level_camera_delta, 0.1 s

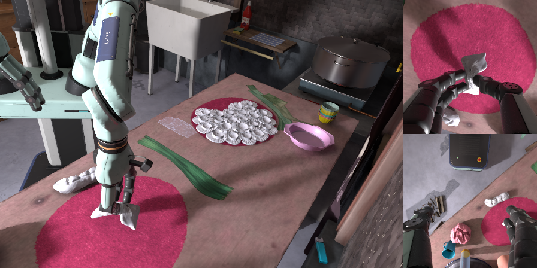R -442 395 610, 0 100 0, 99 0 15, 152, tips 0 -92 177, 15 90 178, -15 90 178. L -143 585 494, 0 100 0, -14 0 -99, 13, tips 0 18 176, 15 -18 178, -15 -17 178. Camera 1462, 6 59 81, 99 -11 0

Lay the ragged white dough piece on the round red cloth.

R500500500 L502507495500500500487t500496499i500503499m500502499
